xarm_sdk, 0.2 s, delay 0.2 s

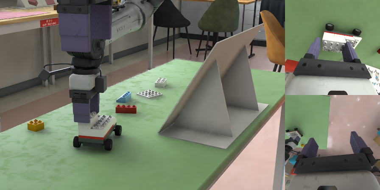R 402 -382 1045, 0 0 -100, 0 -100 0, 94. L 267 3 789, 0 0 -100, -1 100 0, 65. Base. Camera 602 -986 1151, -19 94 -29, 98 20 2
right.set_servo_cartesian([401.7, -381.8, 1044.7, 179.9, 0.0, 0.0])
right.set_gripper_position(850)
left.set_servo_cartesian([267.3, 2.7, 788.7, 179.9, 0.2, -179.7])
left.set_gripper_position(584)
base.move(0.0, 0.0, 0.0)

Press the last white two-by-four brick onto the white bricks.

right.set_servo_cartesian([401.0, -381.7, 1044.4, 179.9, 0.0, 0.0])
left.set_servo_cartesian([270.8, 32.5, 806.2, 180.1, -0.1, -170.9])
left.set_gripper_position(683)
base.move(0.0, -0.2, 0.0)
